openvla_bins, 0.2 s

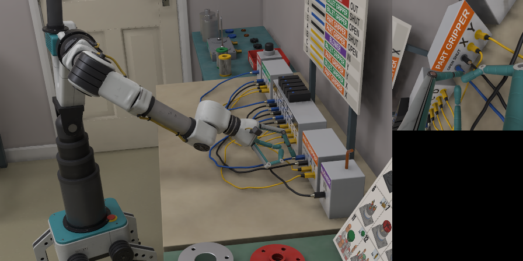R 296 66 1635, 89 37 27, -44 82 36, 15, tips 0 11 195, 13 7 146, -14 8 146. Base. Camera 877, -6 -89 -45

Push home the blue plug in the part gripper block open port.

129 126 128 128 128 128 2 128 127 128 128 128 128 128 128 128 128 128 128
